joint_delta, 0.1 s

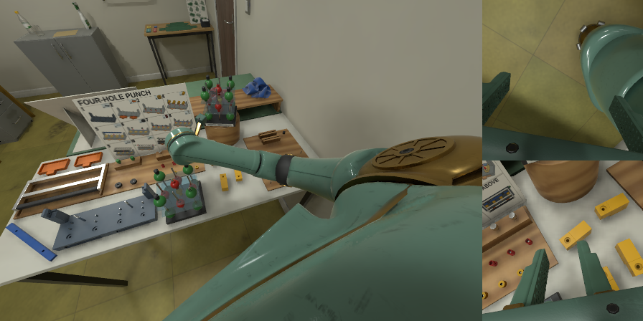R joints 40 19 -47 105 51 -142 -47, 522 -201 969, 51 -43 -74, -65 -76 0, 33. L joints -47 53 -14 126 39 -71 62, 97 335 749, 0 0 -100, 0 -100 0, 110. Torso joints 387. Base. Head -38 51. Camera 109 -47 1418, 49 -39 -78, -62 -79 0

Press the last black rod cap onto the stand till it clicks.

R486576510505496561493500 L500500500501500499501500 B500500500 E501500
